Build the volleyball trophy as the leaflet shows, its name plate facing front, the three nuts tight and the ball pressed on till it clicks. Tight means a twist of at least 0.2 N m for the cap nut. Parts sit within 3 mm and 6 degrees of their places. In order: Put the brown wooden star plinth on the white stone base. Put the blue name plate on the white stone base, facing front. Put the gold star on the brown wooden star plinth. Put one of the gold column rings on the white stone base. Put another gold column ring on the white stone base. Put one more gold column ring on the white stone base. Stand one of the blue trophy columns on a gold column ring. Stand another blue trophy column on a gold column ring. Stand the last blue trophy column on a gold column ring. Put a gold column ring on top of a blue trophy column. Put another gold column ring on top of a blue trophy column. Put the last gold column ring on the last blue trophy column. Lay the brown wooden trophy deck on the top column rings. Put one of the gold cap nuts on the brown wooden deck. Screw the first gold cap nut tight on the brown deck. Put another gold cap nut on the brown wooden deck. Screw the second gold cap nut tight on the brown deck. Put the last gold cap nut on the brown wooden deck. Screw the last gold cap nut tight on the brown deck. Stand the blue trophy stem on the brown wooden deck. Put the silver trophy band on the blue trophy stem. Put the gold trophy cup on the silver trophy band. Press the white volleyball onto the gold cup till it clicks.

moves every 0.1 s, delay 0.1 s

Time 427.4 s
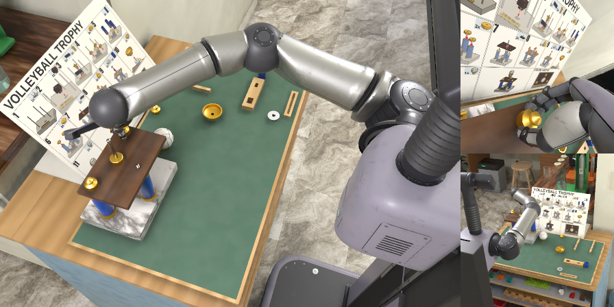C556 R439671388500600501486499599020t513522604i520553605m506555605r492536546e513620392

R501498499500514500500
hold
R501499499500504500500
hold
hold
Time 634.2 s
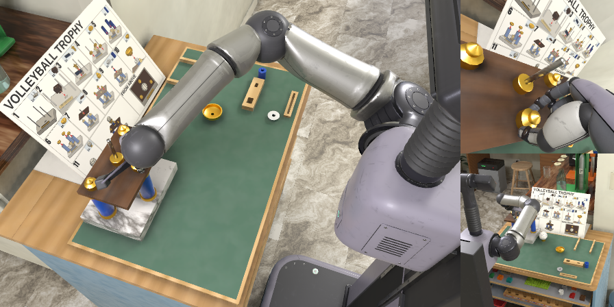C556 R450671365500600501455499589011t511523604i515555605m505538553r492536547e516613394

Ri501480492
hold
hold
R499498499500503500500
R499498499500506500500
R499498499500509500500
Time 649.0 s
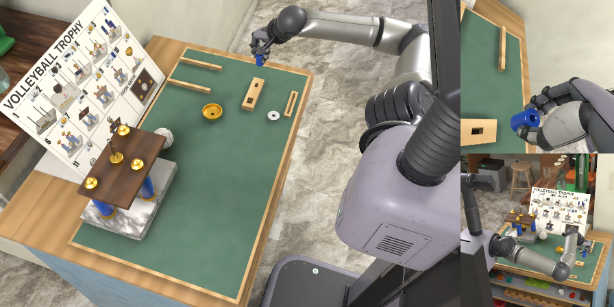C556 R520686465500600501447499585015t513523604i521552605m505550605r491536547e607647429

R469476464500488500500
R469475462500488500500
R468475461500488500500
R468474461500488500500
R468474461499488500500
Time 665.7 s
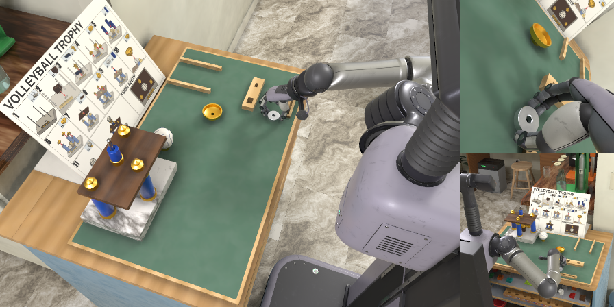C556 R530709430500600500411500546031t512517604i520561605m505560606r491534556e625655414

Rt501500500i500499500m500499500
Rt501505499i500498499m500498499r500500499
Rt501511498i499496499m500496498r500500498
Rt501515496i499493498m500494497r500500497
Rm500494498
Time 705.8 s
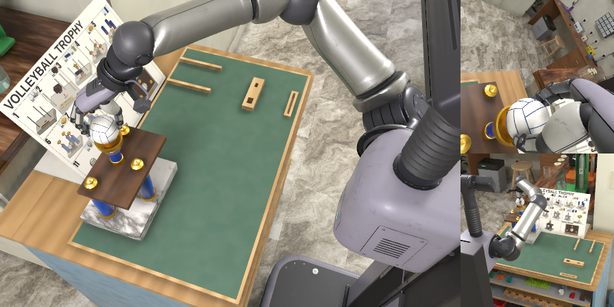C556 R438645369499600500401499484043t512513604i520568605m506569606r492536546e530600403

R500502499
R500502499
R501502499t503522495m499487497
R501502499
hold
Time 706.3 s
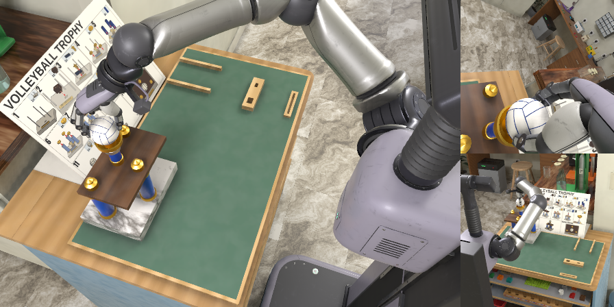C556 R438645369499600500401499484043t512513604i519567605m505569606r492536546e530600403

R500499499
R500499500
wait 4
R501500500
hold
hold
R501499500
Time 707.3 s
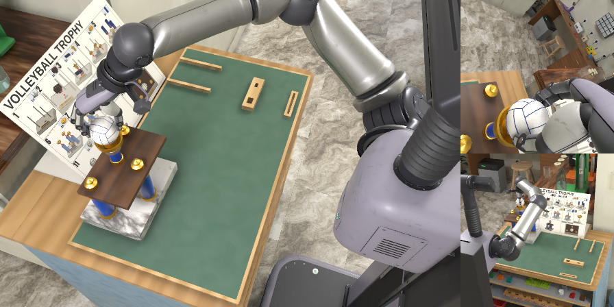C556 R438645369500600500401500483043t512513604i519567605m505569606r492536546e530600403

hold
hold
R501498499
hold
hold
hold
hold
R501497500
hold
R501499499t504522495i500488498
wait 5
Rt503519497i499490499m500489498
Rt501508499i499496500m500496499
Rt500499500i500501500m500501500
Rt500498500i500502500m500502500
Rt500497500i500503500m500503500
Rt500496500i500503500m500504500
Rt500489500i500509500m500510500r500499503
Rt500484500i500515500m500515500r500498505
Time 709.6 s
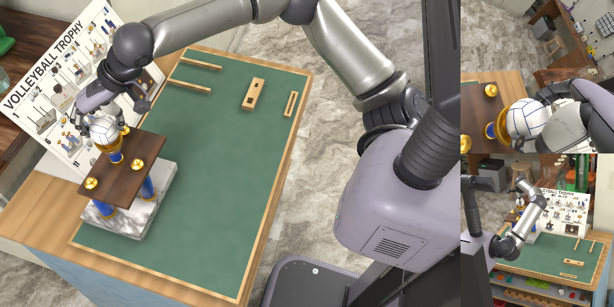C556 R438645369499600500401499484051t513508604i520571605m505573606r492536547e530600403

Rt500487500i500511500m500510499r500498506
Rr500499505
Rr500499504
hold
hold
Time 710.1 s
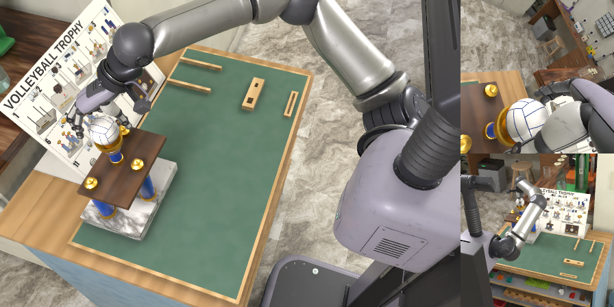C556 R438645369499600500401499484078t513493604i520584605m505585605r492534555e530600403

R501497499t500501500r500500501e499495500
R501494499
R501489499
R501485499
R501478499500500499500
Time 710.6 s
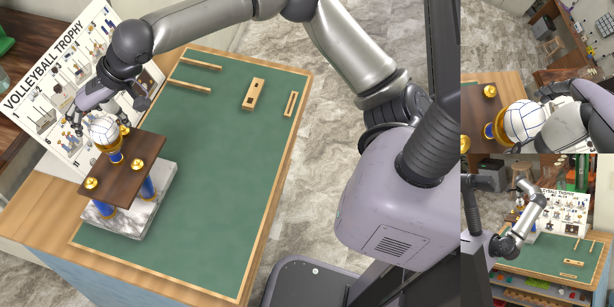C556 R438642369499600500401500484077t513494604i520584605m505585605r492533555e530598403

R502475501
R509477506500501500500
R517482514500502500500
R526489521500503500500
R531496525500504500500e529496526
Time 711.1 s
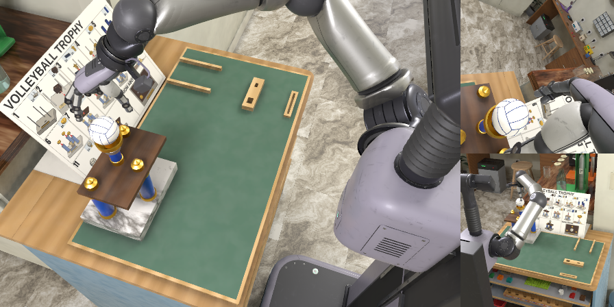C556 R442634372500600500401500485077t513494604i520584605m505585605r492534555e533595404

R533500526500504500500
R533503527500504500500
R532503527500503499500
R532502526500503499500
R532502526500504499500
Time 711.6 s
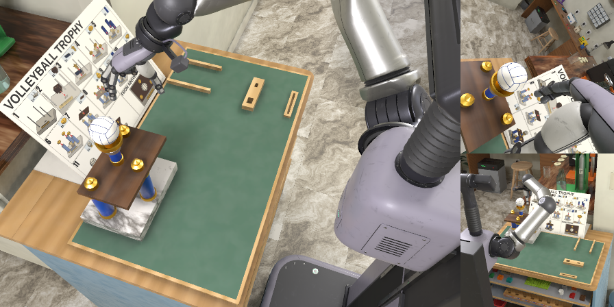C556 R456635384500600500400500491077t513494604i520584605m505585605r492533555e547594415

R532503527500504500500
R531503526500504500500e532511520
R530502524500503500500
R526502521500503499500
R523501517
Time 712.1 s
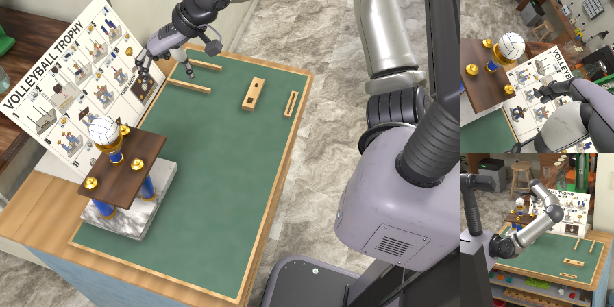C556 R471636396499600499400499497077t513494604i520584605m505585605r492534555e564598425

R518501514501502499500
R514500512501502500500
R510501508
R507500505500501500500
R504500502
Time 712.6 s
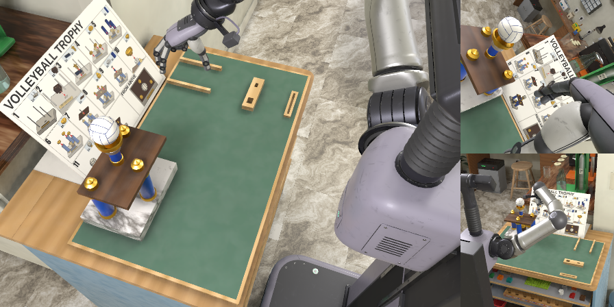C556 R477637402500600500400500499077t513494604i520584605m505585605r492534555e570601428

hold
hold
hold
hold
hold
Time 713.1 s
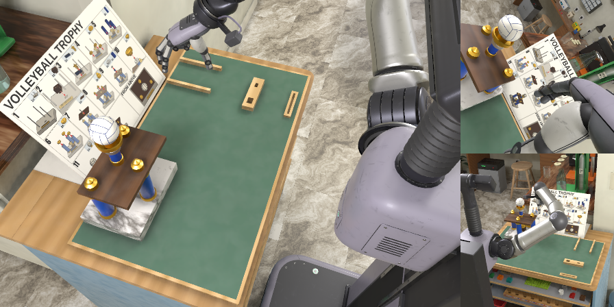C556 R477637402500600500400500499077t513494604i520584605m505585605r492534555e571601428

hold
hold
hold
hold
hold
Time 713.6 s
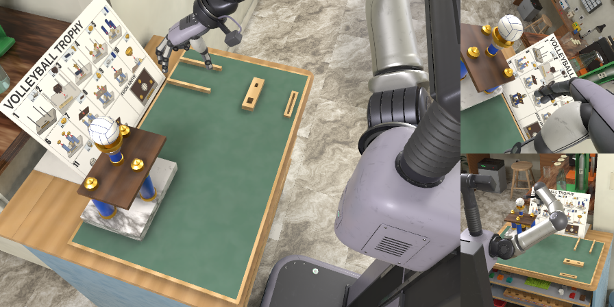C556 R477637402500600500400500499077t513494604i520584605m505585605r492534555e570601428

done
